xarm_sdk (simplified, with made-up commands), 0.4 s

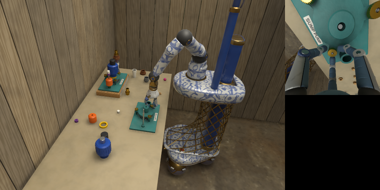R 371 233 67, 0 0 -100, 62 -78 0, 32, tips 0 -24 146, 21 12 147, -21 12 147. Base. Camera 293 1491 1042, 10 -81 -57, -99 -14 3
arm.set_servo_cartesian([370.8, 232.9, 67.0, 179.8, 0.1, 38.3])
arm.set_gripper_position(194)
arm.move_thumb(0.0, -24.2, 146.3)
arm.move_index(21.1, 12.3, 146.7)
arm.move_middle(-20.7, 12.1, 146.6)
base.move(0.0, 0.0, 0.0)

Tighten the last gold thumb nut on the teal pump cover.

arm.set_servo_cartesian([370.5, 233.2, 67.5, 179.8, 0.1, 40.6])
arm.set_gripper_position(182)
arm.move_thumb(0.0, -22.2, 146.3)
arm.move_index(18.7, 10.9, 146.7)
arm.move_middle(-18.8, 10.6, 146.7)
